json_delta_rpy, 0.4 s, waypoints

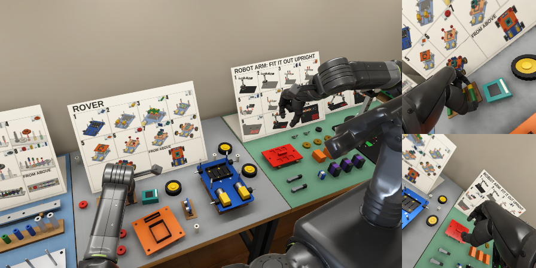R 424 -129 243, 0 0 -100, 99 -11 0, 18, tips 15 24 124, 15 70 125, 7 43 74, -10 40 66, -21 39 59. L 564 363 24, 0 0 -100, -99 16 0, 28, tips 15 -16 124, 15 -76 125, 6 -43 66, -10 -40 59, -21 -40 54. Base. Camera -50 439 758, 67 -37 -64, -48 -88 0

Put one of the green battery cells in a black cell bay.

{"right": {"position": {"x": 0.1, "y": 0.1, "z": 0.0}, "thumb": {"thumb_x": -0.2, "thumb_y": -0.7, "thumb_z": -0.1}, "index": {"index_x": -0.1, "index_y": 0.2, "index_z": 0.0}, "middle": {"middle_x": -0.3, "middle_y": 0.0, "middle_z": 0.2}, "ring": {"ring_x": 0.0, "ring_y": 0.1, "ring_z": -0.3}, "little": {"little_x": 0.2, "little_y": 0.2, "little_z": 0.3}}, "left": {"position": {"x": 0.8, "y": -1.1, "z": 16.8}, "rotation": {"roll": 0.0, "pitch": 0.1, "yaw": 0.0}, "grip": 0.13, "thumb": {"thumb_x": 0.9, "thumb_y": -11.1, "thumb_z": -1.0}, "index": {"index_x": 1.1, "index_y": 10.2, "index_z": -1.9}, "middle": {"middle_x": 0.0, "middle_y": -0.5, "middle_z": -2.7}, "ring": {"ring_x": 0.0, "ring_y": -1.4, "ring_z": -2.2}, "little": {"little_x": -0.1, "little_y": -1.4, "little_z": -1.6}}}
